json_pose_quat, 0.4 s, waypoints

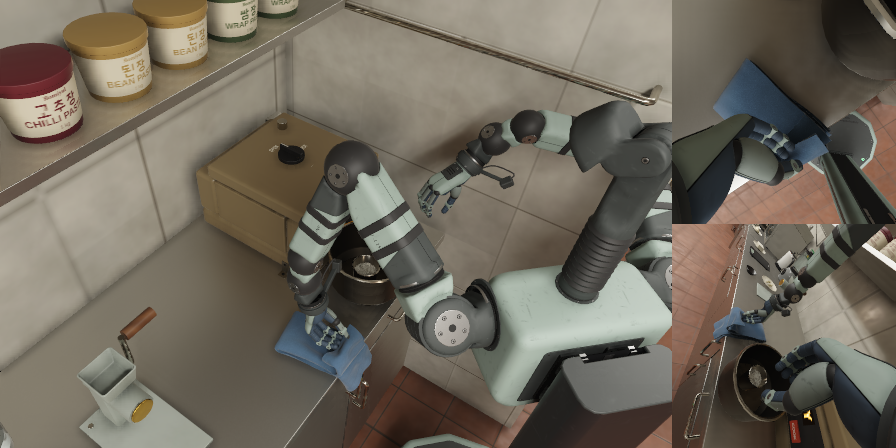R 413 90 274, -2 10 -99, -17 98 10, 28, tips 13 19 105, 17 60 105, 3 59 106, -10 60 102. L 244 336 78, -42 -69 -59, -31 -50 81, 12, tips 13 -27 104, 17 -52 105, 3 -52 105, -10 -52 102. Camera -389 519 1086, 69 -17 -71, -19 -98 5
{"right": {"position": [0.413, 0.090, 0.274], "rotation": [0.005, 0.084, -0.995, -0.050], "gripper": 0.028, "thumb": [0.013, 0.019, 0.105], "index": [0.017, 0.060, 0.105], "middle": [0.003, 0.059, 0.106], "ring": [-0.010, 0.060, 0.102]}, "left": {"position": [0.244, 0.336, 0.078], "rotation": [0.438, 0.857, -0.243, -0.123], "gripper": 0.012, "thumb": [0.013, -0.027, 0.104], "index": [0.017, -0.052, 0.105], "middle": [0.003, -0.052, 0.105], "ring": [-0.010, -0.052, 0.102]}}

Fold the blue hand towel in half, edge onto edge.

{"right": {"thumb": [0.013, 0.018, 0.104], "index": [0.018, 0.060, 0.105], "middle": [0.003, 0.060, 0.105]}, "left": {"position": [0.241, 0.331, 0.078], "rotation": [0.449, 0.851, -0.240, -0.128], "gripper": 0.033, "thumb": [0.013, -0.017, 0.104], "index": [0.018, -0.061, 0.105], "middle": [0.003, -0.062, 0.105], "ring": [-0.010, -0.063, 0.102]}}
